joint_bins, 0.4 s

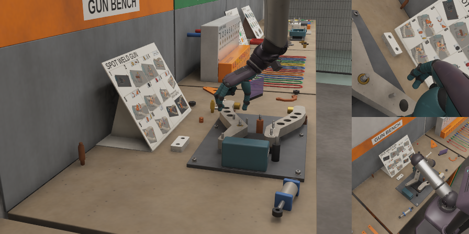R joints 7 74 -40 96 -62 -63 34, 529 -219 99, 12 -8 -99, 89 46 7, 63, tips 15 6 125, 23 90 126, 6 78 123, -10 40 66, -21 39 59. Torso joints 901. Base. Camera 301 1020 487, 31 -90 -32, -95 -32 -1

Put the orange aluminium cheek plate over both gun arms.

128 128 128 128 128 128 128 186 128 119 127 124 136 127 129 113 99 128 128 128 128 128 128 128 128 128 128
